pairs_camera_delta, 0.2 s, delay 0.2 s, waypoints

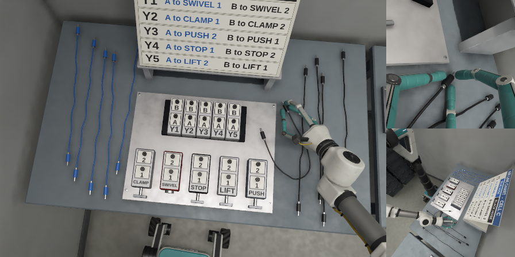R 309 -68 1117, -33 -59 74, 68 -69 -25, 18, tips 0 -15 199, 13 8 199, -13 8 199. Base. Camera 1083, -1 -24 -97

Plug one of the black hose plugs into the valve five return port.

position x=+1 y=+2 z=+5 rotation rx=-0.2 ry=+0.4 rz=+0.7 grip=-18 thumb thumb_x=+0 thumb_y=+5 thumb_z=-1 index index_x=-6 index_y=-3 index_z=-2 middle middle_x=+7 middle_y=-5 middle_z=-2 | base forward=+0 left=+0 turn_left=+0.0
